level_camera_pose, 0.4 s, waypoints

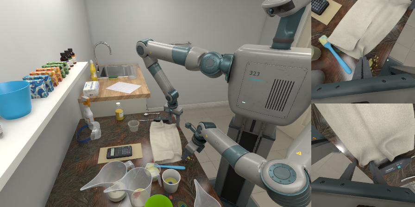R 138 694 996, 13 98 17, -79 0 61, 52. L 160 692 665, -29 93 24, 65 0 76, 3. Camera 1508, 0 46 89, 100 0 0
R535673499513598517421500561052 L540673416471593524565500576003

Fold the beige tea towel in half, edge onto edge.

R535674499513598517421500561039 L540674416471593524565500576005
